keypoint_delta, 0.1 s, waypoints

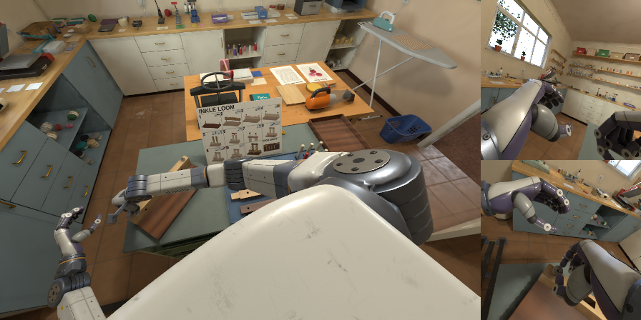R -439 658 198, -11 98 -20, -95 -4 31, 7, tips 17 31 107, 18 61 108, 6 44 67, -10 42 60, -21 40 54. L -553 604 174, 12 31 94, 79 55 -28, 46, tips 15 -16 124, 20 -77 125, 4 -77 125, -13 -78 121, -28 -80 109. Base. Camera 1610, 0 83 57, 100 0 0

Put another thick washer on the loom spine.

R501500500494501502502501499t499502499i500495498m500500499r500500499l500500499 L500498501505505497497501500t500500500i500499500m500500500r500500500l500500501 B500500500
